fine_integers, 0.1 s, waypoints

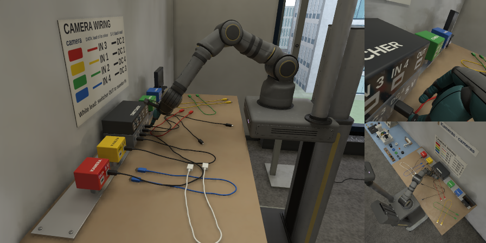R 578 82 50, 47 -3 -88, 7 -100 7, 12, tips 13 22 105, 13 57 106, 6 37 62. Base. Camera 316 1045 495, 12 -90 -41, -99 -14 1
57752,8236,5047,29936,1268,7436,1249,1303,2162,10453,1323,5652,10586,561,3689,6185,0,0,0

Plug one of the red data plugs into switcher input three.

47421,6293,10547,30261,133,8076,1326,1359,2124,10447,1409,5714,10587,557,3697,6125,-3,-70,0
